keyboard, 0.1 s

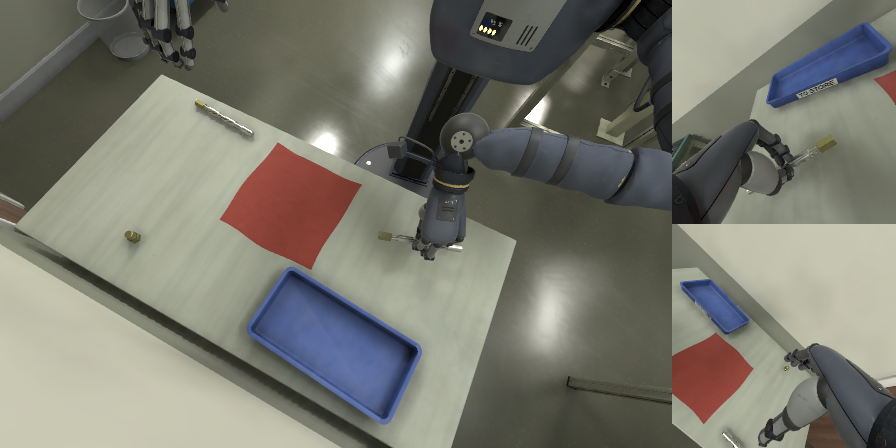R -169 330 413, 0 100 0, -31 0 -95, 96, tips 15 -12 123, 21 106 124, 4 106 125, -13 107 122, -28 104 102. L 196 605 201, 0 100 -4, 10 4 99, 5, tips 14 -37 124, 22 -55 125, 5 -58 125, -10 -43 56, -22 -42 51. Camera 1536, 4 93 36, 100 -5 0

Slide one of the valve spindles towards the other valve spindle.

R> a2 w5 L> a4 w2 x5 thumb -1 0 1 middle -1 2 -2
